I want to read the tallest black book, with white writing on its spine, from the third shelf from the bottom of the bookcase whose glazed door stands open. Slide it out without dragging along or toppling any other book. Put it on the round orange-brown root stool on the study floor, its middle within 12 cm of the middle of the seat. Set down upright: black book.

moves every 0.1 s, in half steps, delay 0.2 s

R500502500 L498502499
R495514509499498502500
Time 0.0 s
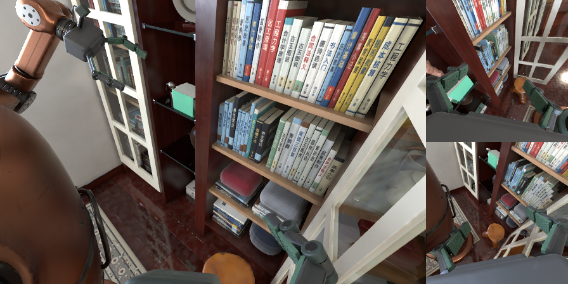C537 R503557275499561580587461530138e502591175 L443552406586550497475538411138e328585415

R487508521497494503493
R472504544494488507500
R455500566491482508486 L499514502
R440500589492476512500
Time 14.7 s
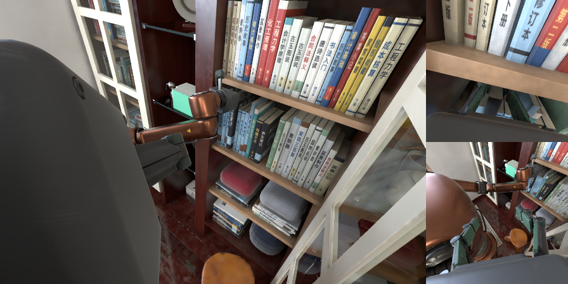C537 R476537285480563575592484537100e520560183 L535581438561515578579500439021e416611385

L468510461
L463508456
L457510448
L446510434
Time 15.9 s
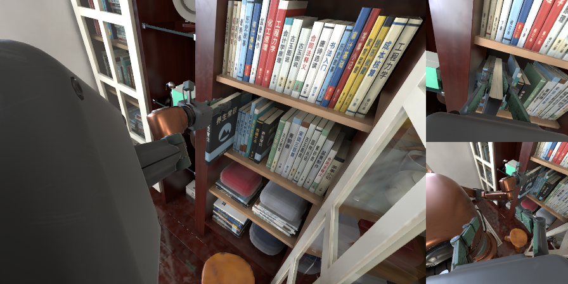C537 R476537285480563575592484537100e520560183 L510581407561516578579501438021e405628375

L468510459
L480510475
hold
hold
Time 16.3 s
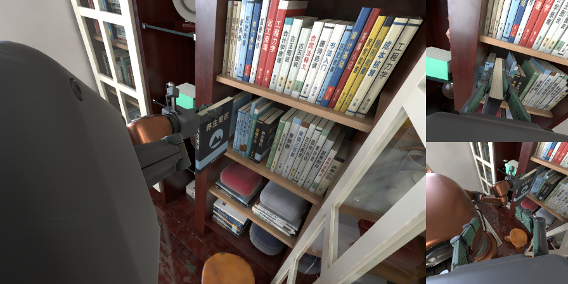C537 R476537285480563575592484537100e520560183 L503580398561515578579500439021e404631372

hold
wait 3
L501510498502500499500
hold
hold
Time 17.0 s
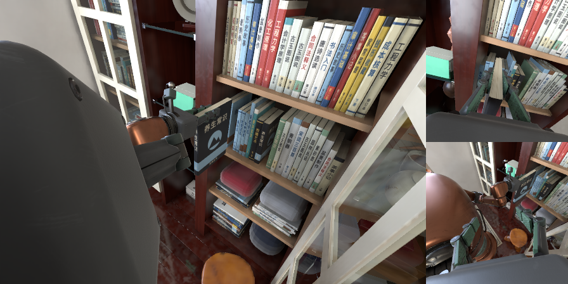C537 R476537285480563575592484537100e520560183 L503580397561515578579500439021e404631372

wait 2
L500522492501504498500
L504540480501508498500
L511568464501514498500
L515590448502518499500
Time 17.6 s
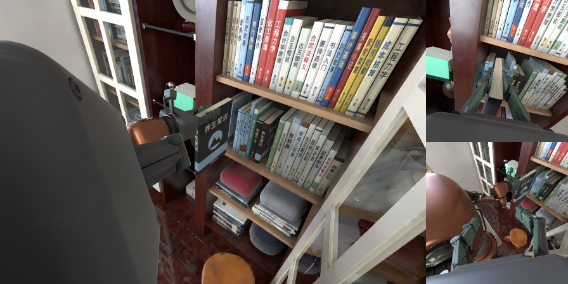C537 R476537285480563575592484537100e520560183 L503581396561515578578500438021e403632372

L521612435502522501500
L525626424502526501500
L526636418499530502500
L527638416500530500500
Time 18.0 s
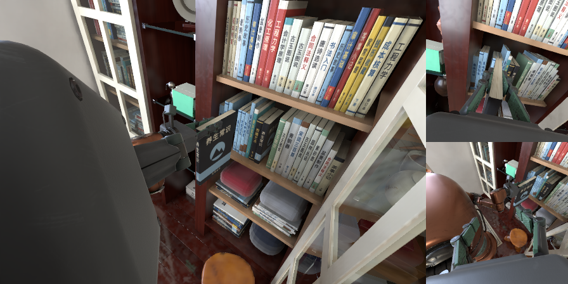C537 R476537285480563575592484537100e520560183 L506594388569513571572500431021e394638370

L526640418499530502500
L526640418499530502500
L526640418499530502500
L527638416499530502500
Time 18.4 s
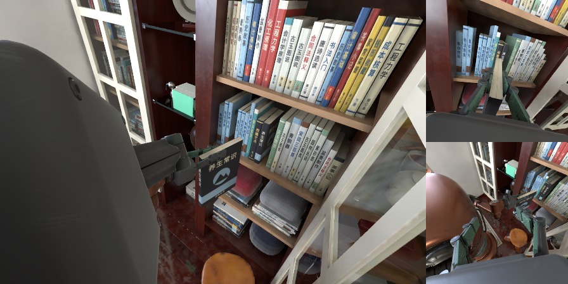C537 R476537285480563575592484537100e520560183 L511614375579513559560500420021e384642368

L527640416501530502500
L527638416501530502500
L526638418499530502500
L526638418499530502500
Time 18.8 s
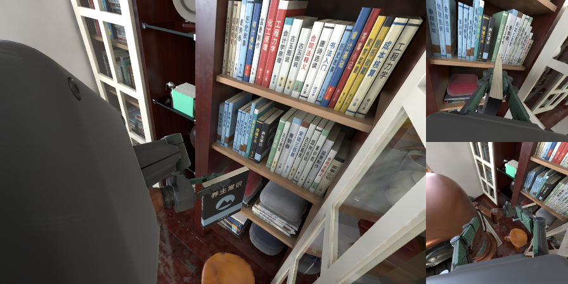C537 R476537285480563575592484537100e520560183 L516634361588513545546500411021e379645366

L526638418499530502500
L526638418501530502500
L526638418501530502500
L528636421501530502500
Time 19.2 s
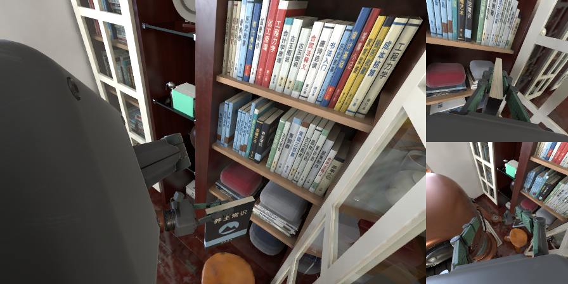C537 R476537285480563575592484537100e520560183 L520654348594513530531500405021e379646364

L524634432501526502500
L520628447501522502500
L512626468
L507622483
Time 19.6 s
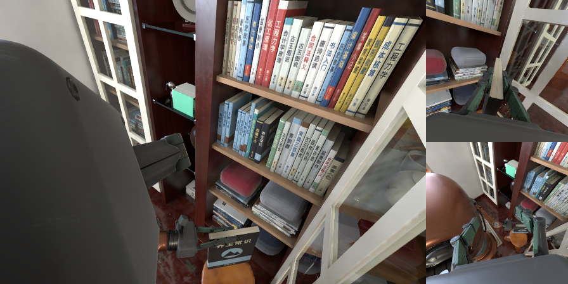C537 R476537285480563575592484537100e520560183 L525674335598512515515500401021e385644363

L504608495
L502588499
L500568500
L499554502499500502500
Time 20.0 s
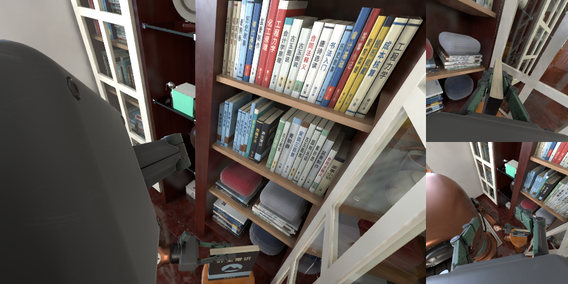C537 R476537285480563575592484537100e520560183 L526692332599513511511500401021e393643359

L498544501
L499538504
L498530501
hold
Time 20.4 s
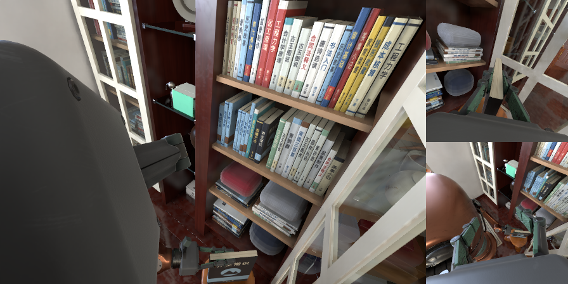C537 R476537285480563575592484537100e520560183 L526699332598514510510500401021e397642357

hold
hold
hold
L500516500500500500528
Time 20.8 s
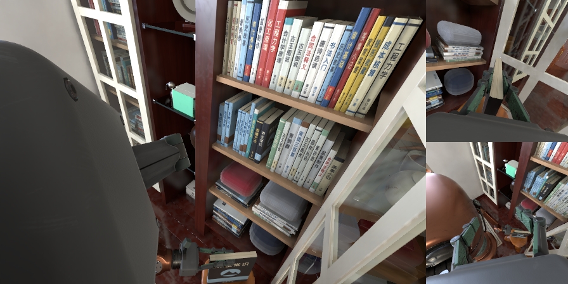C537 R476537285480563575592484537100e520560183 L526701332598514510511500401021e397642356

hold
hold
hold
L498514501
hold
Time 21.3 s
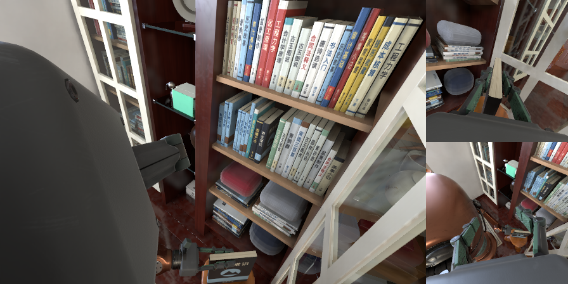C537 R476537285480563575592484537100e520560183 L526701332598514510510500401038e398642356

hold
hold
L496506501498500499509
L492492500
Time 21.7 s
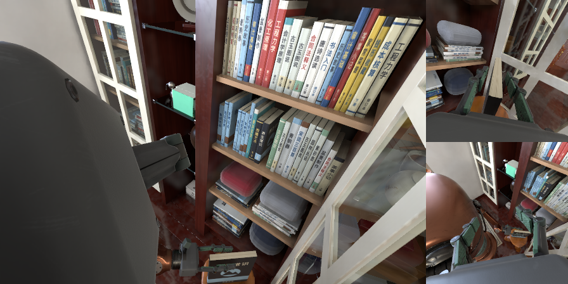C537 R476537285480563576592484537100e520560183 L526701332598514510511500401050e398642356

L484472497500500500524
L476450497500500500500
L464430496500500500527
L451416496
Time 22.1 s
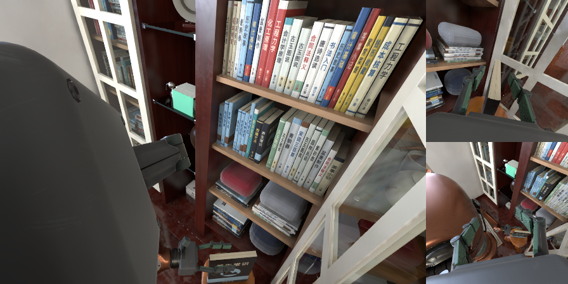C537 R476537285480563576592484537100e520560183 L524696332598514510511500401074e393643359

L442412493501500498523e405516530
L437416494e412512524
L443430494501500498511e428508518
L455450497
